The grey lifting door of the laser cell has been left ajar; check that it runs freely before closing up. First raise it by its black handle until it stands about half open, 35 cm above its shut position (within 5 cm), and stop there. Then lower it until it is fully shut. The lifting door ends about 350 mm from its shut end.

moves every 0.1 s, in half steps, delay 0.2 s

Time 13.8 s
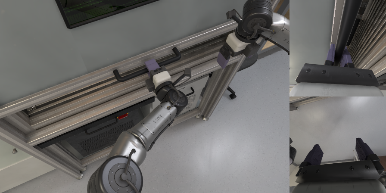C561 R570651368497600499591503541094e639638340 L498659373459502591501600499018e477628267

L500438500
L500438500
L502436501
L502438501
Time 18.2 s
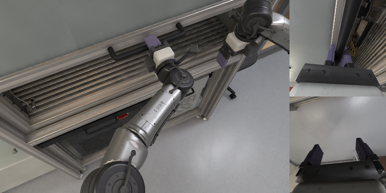C561 R570651369497600499591503541094e639638341 L498632373459499591500600501018e479613261

L502568501
L500570500
L500574500
L501576498e498536514
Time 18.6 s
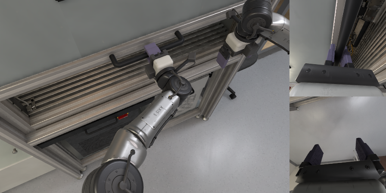C561 R570651369497600499591503541094e639638341 L498641373459498591500600502018e478618263

L500576500
L500576500
L498574499e500536513
L498574499
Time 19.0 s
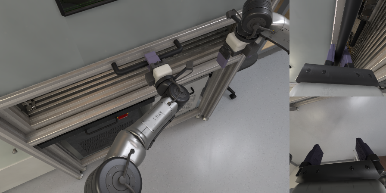C561 R570651369497600499591503541094e639638341 L498652373459498591500600502018e477624265

L498574499
L498574499e502536514
L500574500
L500574500
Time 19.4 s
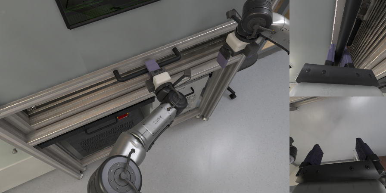C561 R570651369497600499591503541094e639638340 L498662373459498591500600503018e477630267

L500574500
L500574500e507538514
L500574500
L500572500
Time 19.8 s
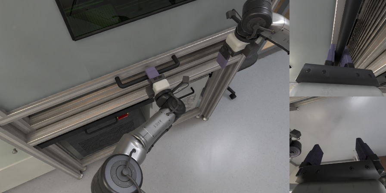C561 R570651369497600499591503541094e639638340 L498673373459498591500600502018e477637269

L500574500
L499574502e509540513
L499572502
L501570503
